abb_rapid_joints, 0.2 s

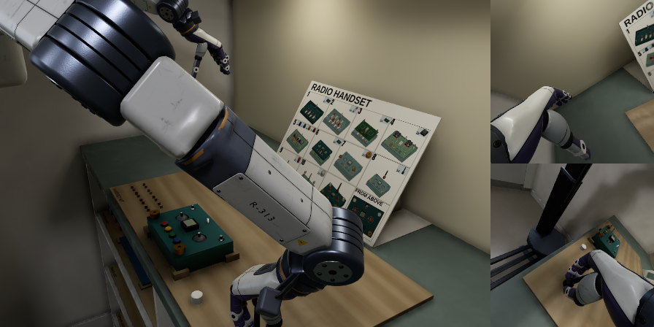R joints 41 76 -88 60 136 -72 -145, 300 -564 33, 1 0 -100, -25 97 0, 12, tips 15 31 125, 23 59 125, 6 58 126, -10 41 58, -21 40 53. L joints 94 37 -107 90 -122 56 -114, 665 167 268, 0 0 -100, -100 1 0, 96, tips 15 12 123, 21 -106 124, 4 -106 125, -13 -106 122, -28 -104 102. Torso joints 886. Base. Camera 21 -934 509, 53 75 -39, 82 -58 0
T_ROB_R: MoveAbsJ [40.9,76.2,-88.4,59.7,136.5,-72.2,-144.7], vmax, fine, tool0;
T_ROB_R: g_MoveTo 11.9;
T_ROB_R: Set_thumb [15.3,31.4,124.5];
T_ROB_R: Set_index [23.2,59.0,125.5];
T_ROB_R: Set_middle [5.6,57.6,126.1];
T_ROB_R: Set_ring [-9.8,41.0,58.0];
T_ROB_R: Set_little [-21.4,40.2,52.6];
T_ROB_L: MoveAbsJ [93.9,37.1,-106.6,90.0,-121.6,56.0,-113.8], vmax, fine, tool0;
T_ROB_L: g_MoveTo 96.0;
T_ROB_L: Set_thumb [15.0,12.1,123.1];
T_ROB_L: Set_index [21.1,-105.7,124.2];
T_ROB_L: Set_middle [4.0,-106.2,125.3];
T_ROB_L: Set_ring [-12.6,-105.9,121.6];
T_ROB_L: Set_little [-28.2,-104.4,102.2];
Set_torso [886.4];
Set_base [0.0,0.0,0.0];

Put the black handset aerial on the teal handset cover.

T_ROB_R: MoveAbsJ [45.5,80.1,-87.0,70.1,128.5,-74.9,-140.9], vmax, fine, tool0;
T_ROB_R: g_MoveTo 0.0;
T_ROB_R: Set_thumb [15.2,38.2,122.9];
T_ROB_R: Set_index [22.8,56.7,124.7];
T_ROB_R: Set_middle [5.5,52.1,123.9];
T_ROB_R: Set_ring [-9.8,41.5,56.9];
T_ROB_R: Set_little [-21.1,40.2,52.5];
T_ROB_L: MoveAbsJ [93.9,37.2,-106.6,90.0,-121.6,55.9,-113.8], vmax, fine, tool0;
T_ROB_L: Set_thumb [15.0,12.0,123.1];
Set_base [0.0,0.1,0.0];
